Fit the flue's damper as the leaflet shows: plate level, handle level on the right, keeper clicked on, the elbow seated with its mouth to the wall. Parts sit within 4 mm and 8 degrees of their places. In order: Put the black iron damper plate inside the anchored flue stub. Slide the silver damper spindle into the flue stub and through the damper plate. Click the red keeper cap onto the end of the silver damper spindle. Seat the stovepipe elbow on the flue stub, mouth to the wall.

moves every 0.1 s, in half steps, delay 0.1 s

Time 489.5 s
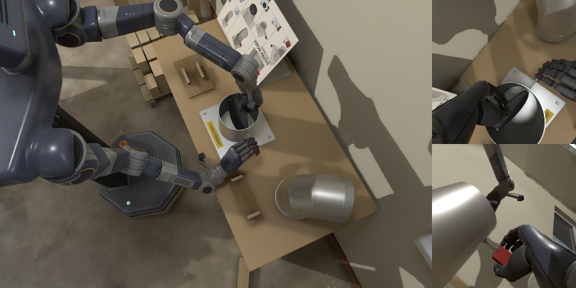C572 R530768337586517548507403522037t515520624i521572625m504571626r487572622l473576609e421748317 L521754369454588489412453491000t515457624i521440623m504445625r488446621l473443609e459689421

Rt500504500i500499500m500495500r500495500l500496500
Rt500500499m500494500r500495500l500496500
Rt500505499i500496499m500499499r500495500l500492500
Rt501514497i500491498m500497498
Rt501522494i500487497m500495497r500497499
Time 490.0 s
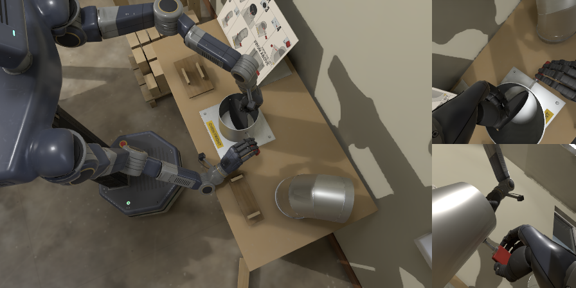C572 R530767337586516548507403522033t515522624i521570625m504568625r487565622l473567609e421748317 L522754369454588489412453491000t515457624i521440623m504445625r488446621l473443609e459689420

Rt502523494m500494498r500496499
Ri499487497m500493498
Rt501522494
hold
Rr501495499
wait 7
R496498501500500503500
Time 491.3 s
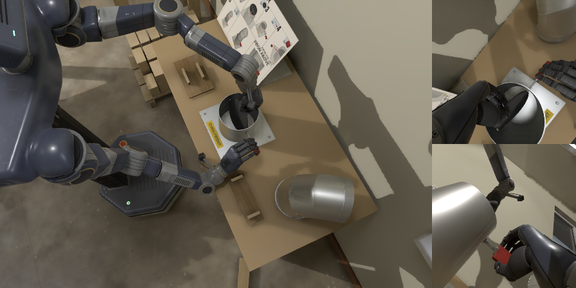C572 R530767337586517548507403522031t515523624i521570625m504568625r487565622l473566609e421748317 L522754369454588489412453491000t515457624i521440623m504445625r488446621l473443609e459689420

R494498502499502506500 L497496500t498484493i500506498m501511494r500501500
R493498505497502507500 L497496500502502499500
R493498505499502508500 L497494500
R493496505499502508500
R493496505499502506500
